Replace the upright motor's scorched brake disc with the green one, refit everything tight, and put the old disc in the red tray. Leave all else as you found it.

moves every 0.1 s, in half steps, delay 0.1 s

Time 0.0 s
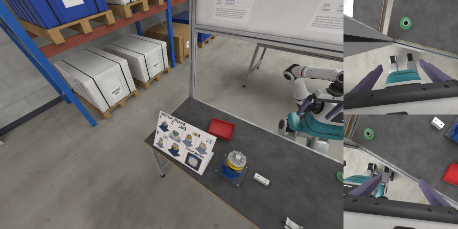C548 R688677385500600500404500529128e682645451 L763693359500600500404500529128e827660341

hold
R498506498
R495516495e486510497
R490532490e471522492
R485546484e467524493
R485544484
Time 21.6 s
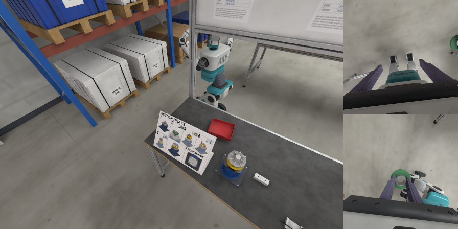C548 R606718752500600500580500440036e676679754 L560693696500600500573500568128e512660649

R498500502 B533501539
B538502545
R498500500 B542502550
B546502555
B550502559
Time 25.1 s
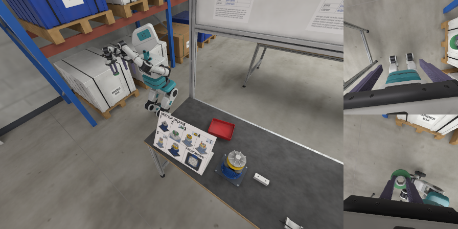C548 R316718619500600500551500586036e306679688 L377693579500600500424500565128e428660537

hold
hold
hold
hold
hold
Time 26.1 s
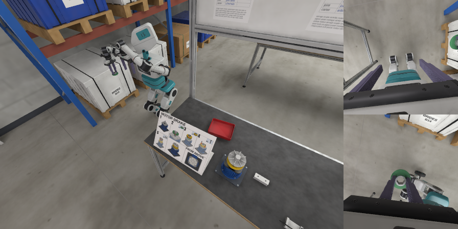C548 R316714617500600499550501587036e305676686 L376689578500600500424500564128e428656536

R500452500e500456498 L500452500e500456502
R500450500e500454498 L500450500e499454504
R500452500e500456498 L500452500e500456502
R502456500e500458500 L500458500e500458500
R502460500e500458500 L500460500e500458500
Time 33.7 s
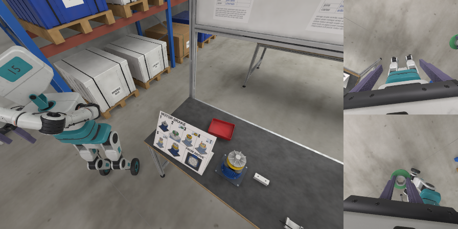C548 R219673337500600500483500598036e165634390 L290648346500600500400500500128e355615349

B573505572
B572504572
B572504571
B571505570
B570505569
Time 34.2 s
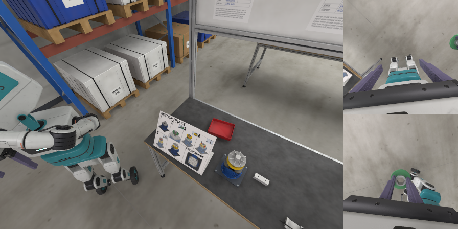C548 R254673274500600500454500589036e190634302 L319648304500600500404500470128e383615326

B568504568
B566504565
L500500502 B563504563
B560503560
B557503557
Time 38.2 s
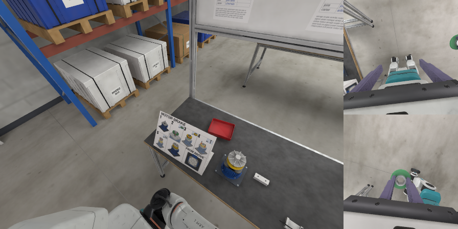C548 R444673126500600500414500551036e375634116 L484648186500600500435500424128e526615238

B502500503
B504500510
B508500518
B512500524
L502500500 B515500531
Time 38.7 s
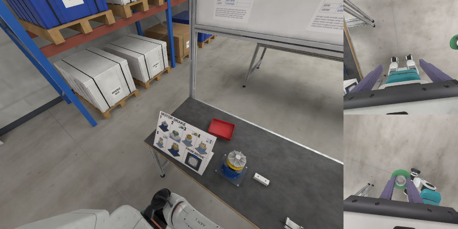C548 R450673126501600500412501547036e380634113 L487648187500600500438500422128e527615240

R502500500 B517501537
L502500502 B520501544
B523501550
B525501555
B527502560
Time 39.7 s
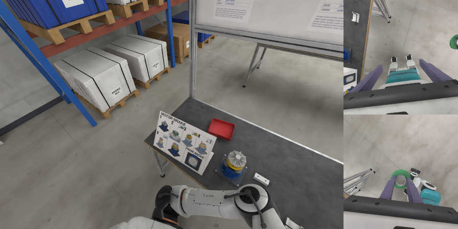C548 R524673133501600500400501503036e469634091 L530648205500600500479500402128e543615271

L502500502 B536503580
B537503582
R500498502 B537503583
B537503582
B537503582
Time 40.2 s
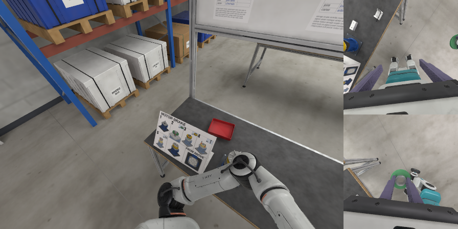C548 R570673158500600500404500472036e530634101 L553648228500600500510500401128e545615295

B536503581
B535503579
B535502577
B533502574
B532502571
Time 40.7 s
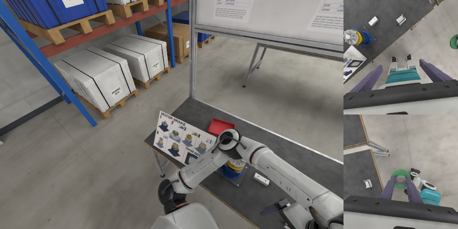C548 R604673194500600500417500445036e583634127 L567648256500600500540500408128e539615317

B530502567
B528501562
B525501557
B523501552
B521501547
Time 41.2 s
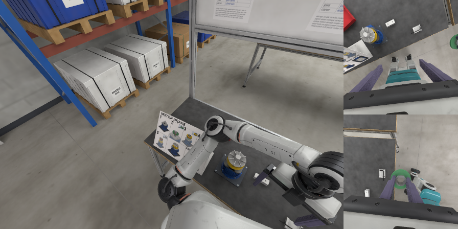C548 R622673227500600500432500427036e617634158 L572648279500600500560500420128e531615332

L500500500 B519501541
L500500498 B515501534
R498500498 B512500527
B509500520
B506500513
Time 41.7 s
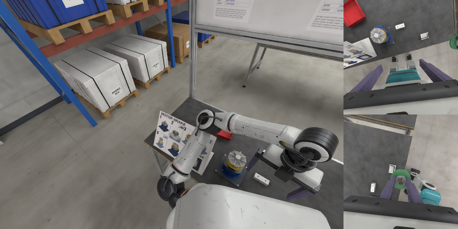C548 R628673246500600500441500419036e632634177 L572648291500600500569500428128e525615339

R500498498 B503500506
hold
hold
hold
hold
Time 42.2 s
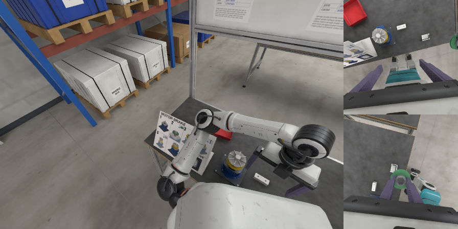C548 R629673248500600501442501418036e633634178 L572648292500600500570500429128e524615339

R502508511 L500508510500498500460e489496506
R505520524 L502520521500498500460e477492513
R507536542500502500500 L502534539500496500460e464494523
R510550559 L504548556500494500500e457498530
R514558570500502500500 L504560566500492500460e451498530
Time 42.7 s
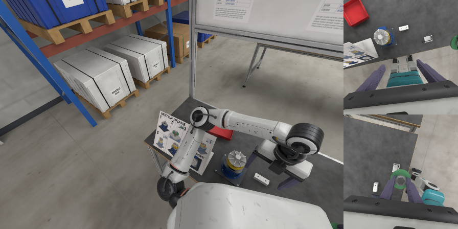C548 R630680257500600500441500419036e636633185 L573655301500600500572500431088e517614344

R514562577 L505564571500490500464e454504533
R516564579502502500500 L505564573500490500500e465520538
R516566579502502498500 L504564575500490500500e475534540
R516566577502502498500 L504566575500492500500e478540538
R514564579502502498500 L505566573500492500500
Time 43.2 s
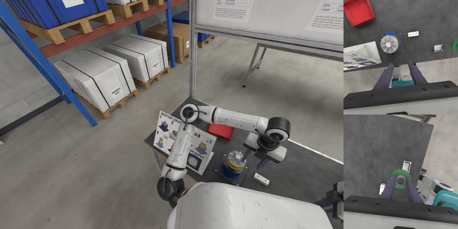C548 R635698278500600500440500420036e639634203 L574673321500600500578500438052e508620354

R514564579502504500500 L505566573500490498500
R516564579 L505564573500490498500
R516564579 L504560566502492500500
R514566577500502498500 L505554554502494500500
R516566577 L502544531
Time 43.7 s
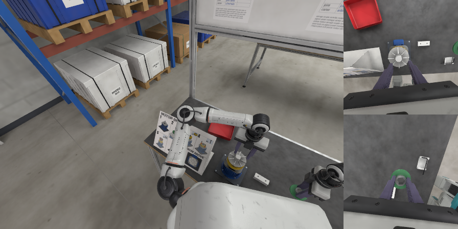C548 R638714297499600499438499421036e640639220 L575689338500600500583500443052e504629360

R516564579502502498500 L499532512
R514564579502502498500 L500516502
R515562575502504498500 L500504500500498500500
R513556562
R510546547
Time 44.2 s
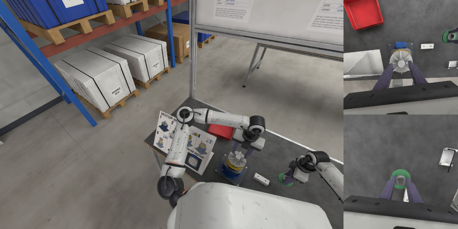C548 R642734319500600499436499423036e634653246 L575695341500600500583500445052e504633362

R506536530 L500498498
R503532515
R501532506
R502530502
R500528500
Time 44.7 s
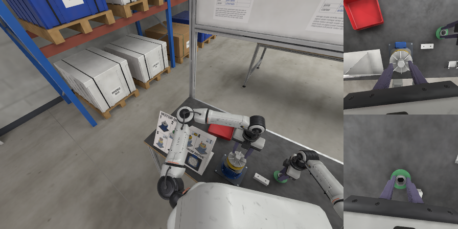C548 R643743323500600500436500423036e631659251 L575695341500600500583500445052e504633362

R500524500500500500516
R500516500
hold
hold
hold
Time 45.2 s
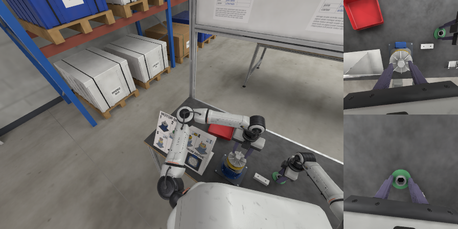C548 R643747323500600500436500423052e631661252 L575695341500600500583500445052e504633362

hold
R500486500e500486500 Le500500500
R499472496e503474497
R492460482e515468477 Le498492498
R482458461
R471468434
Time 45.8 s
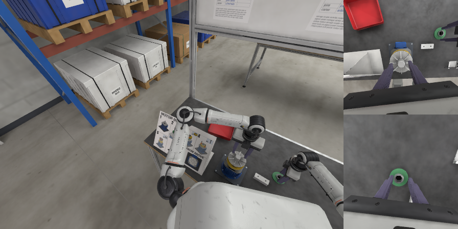C548 R641739319501600500436500423052e634654246 L575695341500600500583500445052e504632362

R461482414
R459486407
R457488407500500502492
R457488407
R457486407e510476422
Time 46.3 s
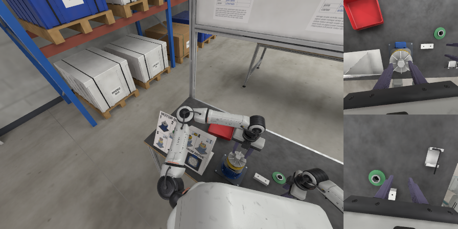C548 R630735295501600501436502423050e642647222 L575695341500600500583500445052e504632362

R457486407e506480426
R457488407
R461492414
R467496425
R479510455
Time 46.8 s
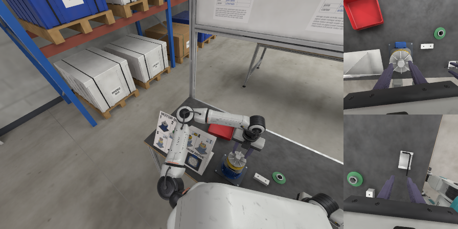C548 R619732271501600501436501423044e642645202 L575695341500600500583500445052e504632362

R491520484
R498516498
hold
hold
hold
R502514500498502500478 L498508498500500500492
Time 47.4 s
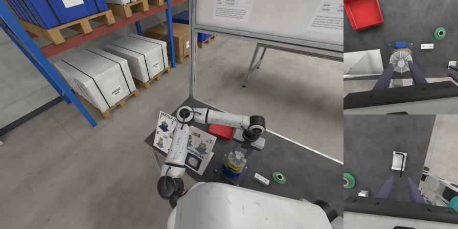C548 R618735269500600500436500423044e643646201 L575695341500600500583500445052e504632362

R502530498 L497518495
R500540498 L497526497500502500500
R500542500 L497528497
R502536500e502510511 L498526498
R500528500 L500520500
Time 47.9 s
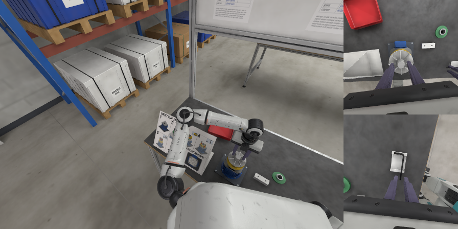C548 R618742269500600499435500424022e643650203 L575700340500600500583500444044e503634363

R498516500 L500510500
hold
hold
R500498500500500500478 L500500500500500498460
L500500500500500498460
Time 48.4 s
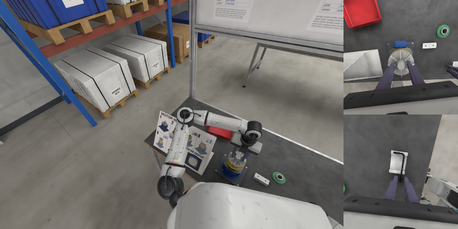C548 R618746269500600500436500424022e644651204 L575703340500600500583500444044e503635364

L500500500500500500460
hold
hold
L498500500500500500473
hold
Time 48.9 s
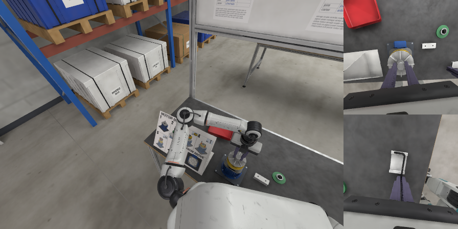C548 R618746269500600499436500424004e644651204 L575703340501600500583500444026e503635364

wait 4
R500486500 L498494500
R500472500 L498488502
R500460500 L498482502
R500454500 L498476500
R500458500 L500480500
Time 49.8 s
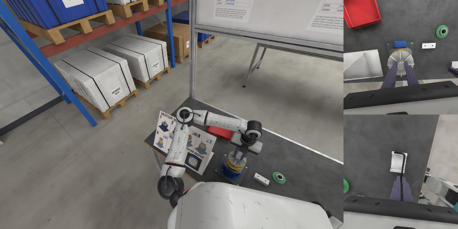C548 R618739269500600500436500424004e643648202 L575700340501600500583499444026e503634363

R500468502 L500478500
R500484500 L500476500
R500494500 L500476500
L500484500
hold
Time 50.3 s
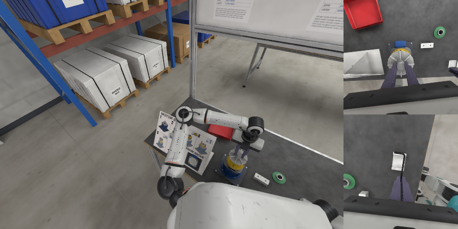C548 R618734269500600499436500424004e643646201 L575694340501600500583499444026e503632362

hold
R510500492 L509502488
R523500480 L518502473500502500500
R542500464e495504448 L531504451500504500500e541488480
R558500451e490508432 L543508432500504500500
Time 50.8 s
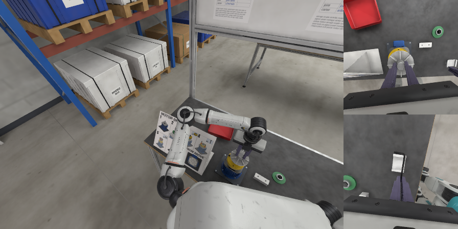C548 R622734266500600500436500423004e642647195 L577694336500600500582499443026e508631360

R563500444e486516430 L550512421500506500500
R563502446e485518437 L553522417500506500500
R547502461e487512454 L546544428500506500500
R530500476 L537564442
R515498489 L528580457498504498500
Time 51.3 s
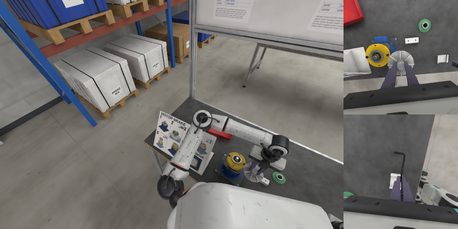C548 R637734253500600500436500424004e639651180 L590702315499600501579501439026e526633351

L524590464
L521596468500502498500
L521594468500502498500
L518580473
L512566480500502500500
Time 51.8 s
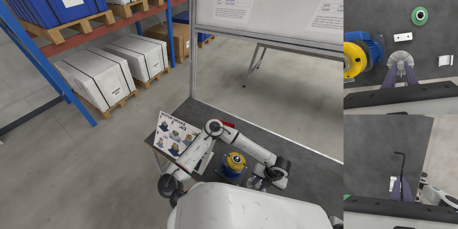C548 R638734252500600499436500424004e638651179 L597727305500600500578500437026e537645347

L506550489
L503538495
L500532498
L500532500e505512497
L500530500e502510498
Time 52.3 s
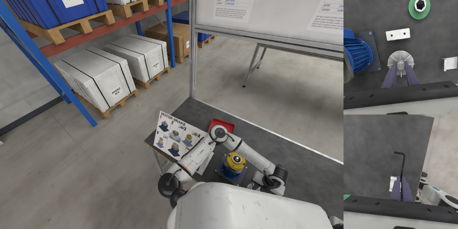C548 R638734252500600499436500424004e638651179 L598740303500600500577500437026e540651345

L500526500500500500520e502510498
L500514500
hold
hold
hold
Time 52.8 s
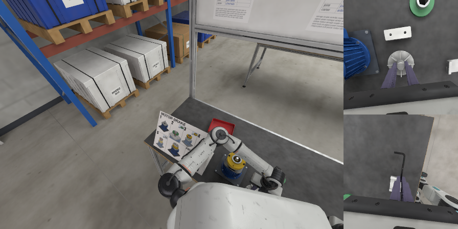C548 R638734252500600499436500424004e638651179 L598744303500600500577500437039e540653344

hold
hold
hold
R503486503 L500488500
R505470507500500502500 L500472500
R505450513499502506500 L497448495500498500500
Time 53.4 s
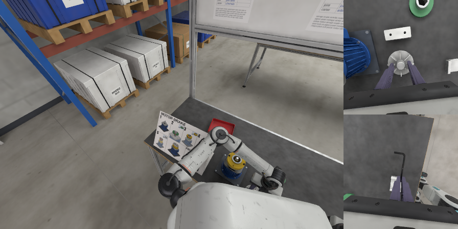C548 R638730253500600500436499424004e638650179 L598741303500600500577500437046e540651345

R502436519498506510500 L496426491500496500500
R484440527495518525500 L493414486500494500500
R464454535491528543500e511476552 L490408481500492500500
R452462543489534553500 L490404481500490500500
R450462544490536557500 L490404479500490502476
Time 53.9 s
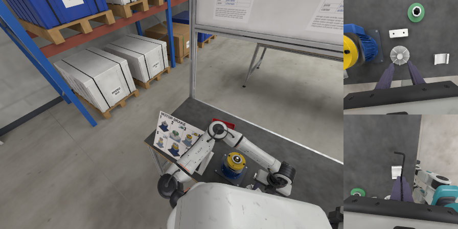C548 R632716262470595496426474438004e641645190 L596718299501600501581500442046e537639344

R448462544489538559500 L488406479500490502500
R449460546490538557500 L489406477500492500500e487448483
R449460548490538557500 L490404479500492500500e488448481
R451458549489538559500 L490406479500490502500e490454478
R455458550489538559500 L490412479498490502500
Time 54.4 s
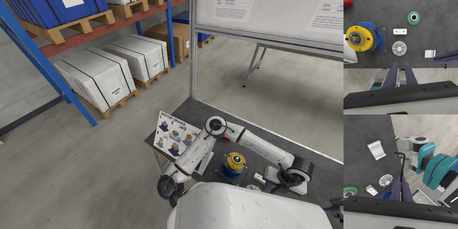C548 R618705275424564507437429470004e643650200 L593691293500600501586500450022e534625339

R457456550490538557500 L492422482500492500500
R456454552490538557500 L492444488
R459454550490538557500 L496466491500498500500
R462454551489538559500e498528479 L499484496
R464456552490536555500
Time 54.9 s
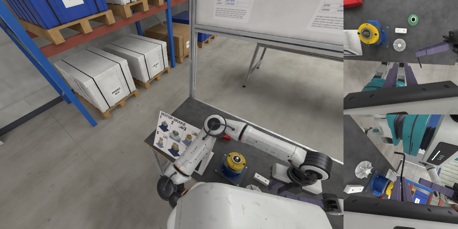C548 R607692289408518534479402495004e644659198 L591677290501600500588500453022e532619336

R455468550493526541500
R446482542495516523500
R453492531498508510500
R467498520
R482500508
